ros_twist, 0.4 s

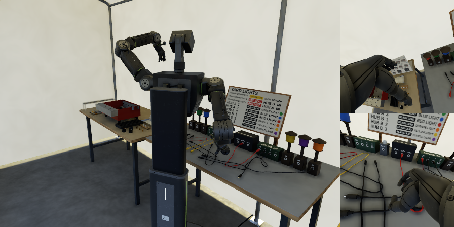R 204 -235 885, 30 40 -86, 81 -59 0, 15, tips 14 20 90, 14 59 92, 6 36 62, -8 34 55, -17 32 50. L 479 306 1465, 0 0 -100, -100 0 0, 81, tips 13 10 103, 18 -89 104, 3 -90 105, -11 -90 102, -24 -88 86. Base. Camera -1211 -461 1570, 89 37 -28, 38 -92 0

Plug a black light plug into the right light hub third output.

right_twist: {linear: {x: -0.026, y: 0.156, z: -0.039}, angular: {x: -0.01, y: -0.01, z: 0.55}}
right_gripper: {position: 0.016}
right_thumb: {thumb_x: 0.000, thumb_y: 0.000, thumb_z: 0.000}
right_index: {index_x: 0.000, index_y: 0.000, index_z: 0.000}
right_middle: {middle_x: 0.000, middle_y: 0.000, middle_z: 0.000}
right_ring: {ring_x: 0.000, ring_y: 0.000, ring_z: 0.000}
right_little: {little_x: 0.000, little_y: 0.000, little_z: 0.000}
left_twist: {linear: {x: 0.000, y: 0.000, z: 0.000}, angular: {x: 0.00, y: 0.00, z: 0.00}}
left_gripper: {position: 0.081}
left_thumb: {thumb_x: 0.000, thumb_y: 0.000, thumb_z: 0.000}
left_index: {index_x: 0.000, index_y: 0.000, index_z: 0.000}
left_middle: {middle_x: 0.000, middle_y: 0.000, middle_z: 0.000}
left_ring: {ring_x: 0.000, ring_y: 0.000, ring_z: 0.000}
left_little: {little_x: 0.000, little_y: 0.000, little_z: 0.000}
cmd_vel: {linear: {x: 0.000, y: 0.000}, angular: {z: 0.000}}
